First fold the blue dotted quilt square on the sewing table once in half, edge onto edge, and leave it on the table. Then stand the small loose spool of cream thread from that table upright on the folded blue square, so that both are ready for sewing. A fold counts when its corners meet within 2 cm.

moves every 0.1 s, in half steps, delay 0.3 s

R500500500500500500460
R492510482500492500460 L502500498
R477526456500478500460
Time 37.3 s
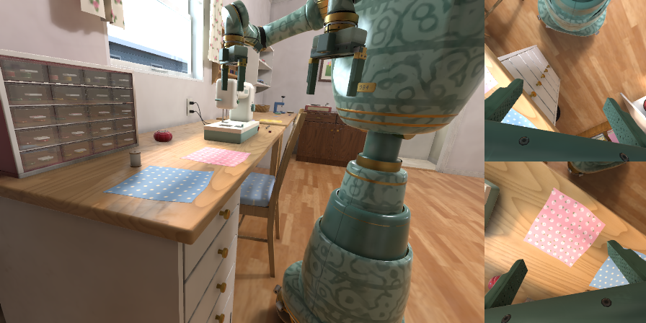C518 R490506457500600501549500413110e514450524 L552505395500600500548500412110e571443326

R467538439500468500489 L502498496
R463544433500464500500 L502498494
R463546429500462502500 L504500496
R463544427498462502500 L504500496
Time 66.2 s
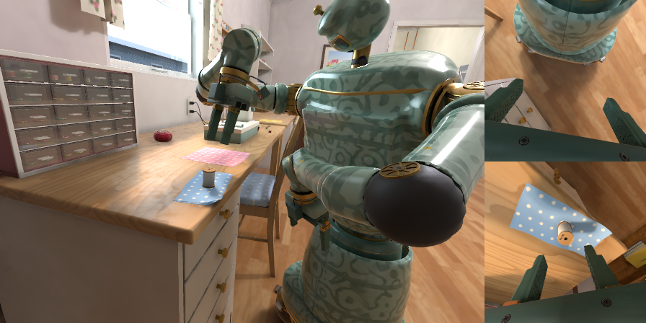C518 R487534387479596484560500420052e471507457 L553599391526595515548501412110e550534313

hold
hold
hold
hold
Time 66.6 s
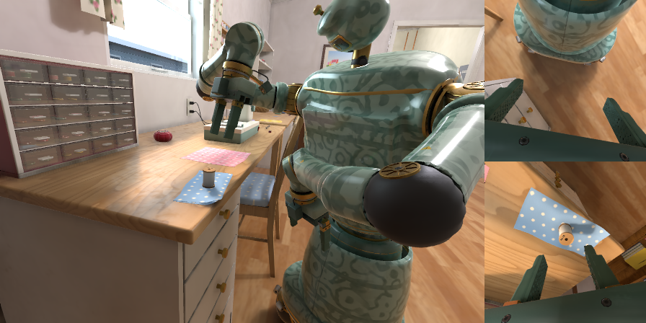C518 R488533388480597485561500421052e471503458 L553599391526595515548501412110e550534313

hold
hold
hold
hold
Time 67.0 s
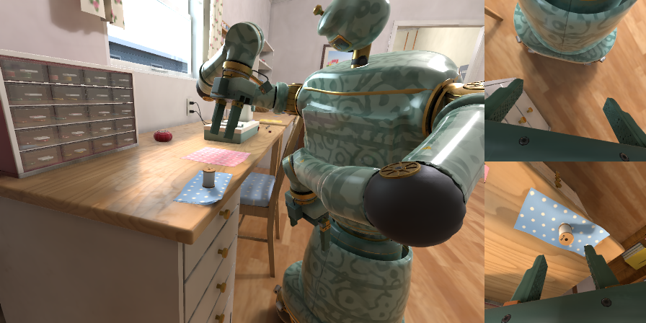C518 R488533388480597485561500421052e471503458 L553599391526595515548501412110e550534313

hold
hold
hold
hold
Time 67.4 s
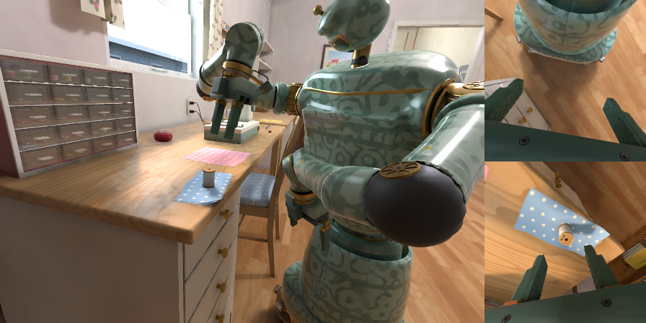C518 R488533388480597485561500421052e471503458 L553599391526595515548501412110e550534313

done
